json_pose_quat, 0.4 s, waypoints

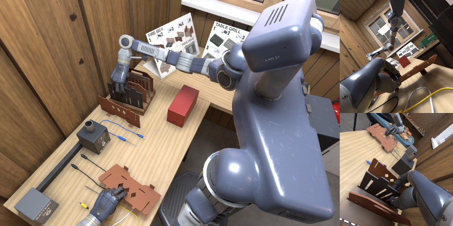R 568 -263 1012, 0 0 -100, 8 100 0, 22, tips 15 28 124, 24 65 126, 6 65 125, -10 40 67, -22 39 60. L 388 211 919, -22 -70 -68, 21 64 -74, 0, tips 15 -40 124, 23 -53 125, 5 -53 124, -10 -43 56, -22 -41 51. Base. Camera 210 400 1793, 9 -60 -80, -97 -25 8
{"right": {"position": [0.568, -0.263, 1.012], "rotation": [0.002, -0.040, -0.999, 0.002], "gripper": 0.022, "thumb": [0.015, 0.028, 0.124], "index": [0.024, 0.065, 0.126], "middle": [0.006, 0.065, 0.125], "ring": [-0.010, 0.040, 0.067], "little": [-0.022, 0.039, 0.060]}, "left": {"position": [0.388, 0.211, 0.919], "rotation": [0.060, -0.144, -0.904, 0.397], "gripper": 0.000, "thumb": [0.015, -0.040, 0.124], "index": [0.023, -0.053, 0.125], "middle": [0.005, -0.053, 0.124], "ring": [-0.010, -0.043, 0.056], "little": [-0.022, -0.041, 0.051]}, "base": [0.000, 0.000, 0.000]}

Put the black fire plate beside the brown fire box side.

{"right": {"position": [0.567, -0.263, 1.013], "rotation": [0.001, -0.040, -0.999, 0.003], "gripper": 0.012, "thumb": [0.015, 0.033, 0.124], "index": [0.024, 0.059, 0.126], "middle": [0.006, 0.060, 0.125], "little": [-0.021, 0.039, 0.060]}, "left": {"position": [0.388, 0.211, 0.920], "rotation": [0.059, -0.144, -0.905, 0.396], "thumb": [0.016, -0.062, 0.114], "index": [0.021, -0.045, 0.122], "middle": [0.005, -0.046, 0.120], "ring": [-0.010, -0.044, 0.055], "little": [-0.021, -0.041, 0.051]}}
